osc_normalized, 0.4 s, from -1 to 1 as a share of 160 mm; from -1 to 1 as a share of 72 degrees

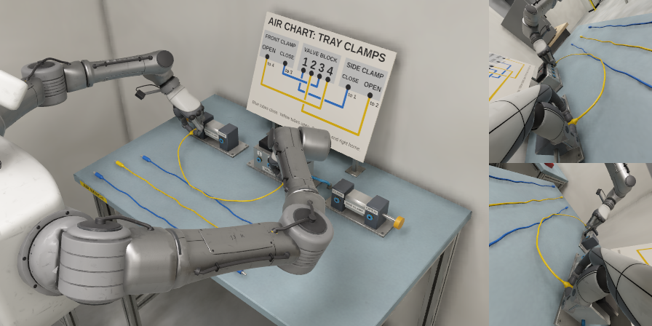R 768 -63 43, 27 0 -96, 5 100 1, 0, tips 18 42 122, 19 63 123, 7 48 68, -11 46 60. L 770 311 44, 20 0 -98, -4 100 -1, 0, tips 18 -42 122, 19 -63 123, 7 -49 67, -11 -47 60. Base. Camera -166 -793 1021, 57 55 -61, 67 -74 -3

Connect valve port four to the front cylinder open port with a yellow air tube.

[0.037, 0.000, 0.009, -0.005, -0.048, -0.014, 1.00, 0.000, 0.000, 0.000, 0.000, 0.000, 0.000, 0.000, 0.000, 0.000, 0.000, 0.000, 0.000, 0.030, 0.001, 0.006, 0.006, -0.021, 0.018, 1.00, 0.000, 0.000, 0.000, 0.000, 0.000, 0.000, 0.000, 0.000, 0.000, 0.000, 0.000, 0.000, 0.000, 0.000, 0.000]
